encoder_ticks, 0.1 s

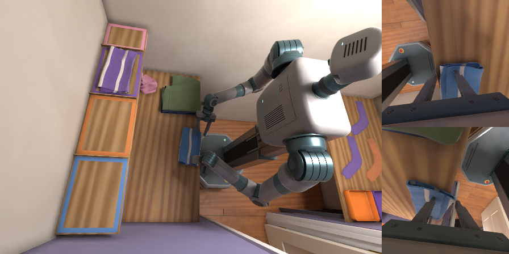R joints -17 18 -21 114 42 -69 107, 311 -60 25, 11 61 -78, -99 0 -14, 64. L joints -10 15 -27 119 13 -95 122, 333 130 24, 7 -14 -99, 100 0 7, 56. Torso joints 940. Base. Camera 577 339 1202, -16 -35 -92, -98 -1 17
1850,2251,1810,3347,2528,1258,3267,64,1933,2220,1741,3399,2201,969,3437,56,940,0,0,2048

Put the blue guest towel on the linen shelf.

1851,2250,1809,3341,2528,1261,3264,64,1931,2221,1741,3395,2201,974,3435,56,939,0,0,2048
